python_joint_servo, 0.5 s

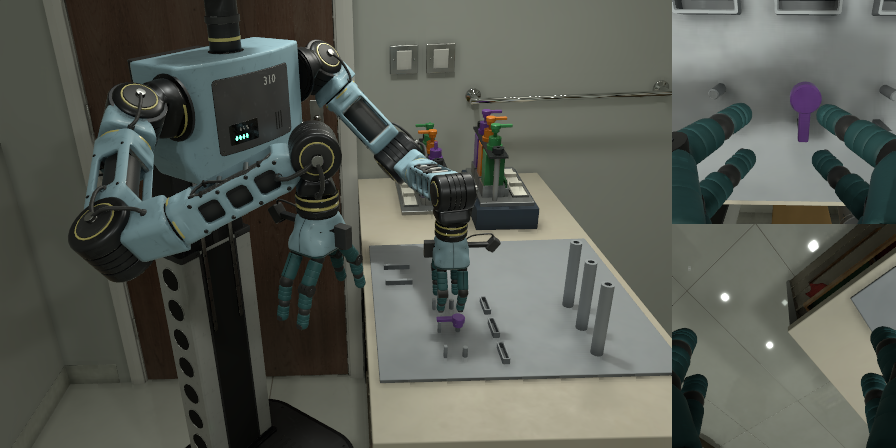R joints 55 45 -44 105 70 -114 -44, 471 -232 247, 0 0 -100, 0 100 0, 112, tips 19 -66 131, 19 66 131, -19 66 131, -19 -66 131. L joints 39 17 -46 84 39 -102 170, 493 107 77, -1 1 -100, 61 -79 -1, 42, tips 18 29 131, 19 -29 131, -19 -29 131, -19 29 131. Torso joints 788. Base. Camera 980 -804 720, -58 69 -43, 78 63 -4
right.servo_j([0.959, 0.781, -0.762, 1.833, 1.219, -1.990, -0.770])
right.gripper.move(0.112)
right.move_thumb(0.019, -0.066, 0.131)
right.move_index(0.019, 0.066, 0.131)
right.move_middle(-0.019, 0.066, 0.131)
right.move_ring(-0.019, -0.066, 0.131)
left.servo_j([0.685, 0.296, -0.811, 1.466, 0.672, -1.773, 2.969])
left.gripper.move(0.042)
left.move_thumb(0.018, 0.029, 0.131)
left.move_index(0.019, -0.029, 0.131)
left.move_middle(-0.019, -0.029, 0.131)
left.move_ring(-0.019, 0.029, 0.131)
torso.move(0.788)
base.move(0.000, 0.000, 0.000)

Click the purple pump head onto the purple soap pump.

right.servo_j([0.958, 0.782, -0.761, 1.833, 1.220, -1.990, -0.771])
left.servo_j([0.714, 0.239, -0.823, 1.387, 0.652, -1.745, 2.964])
left.move_thumb(0.018, 0.030, 0.131)
left.move_ring(-0.019, 0.030, 0.131)
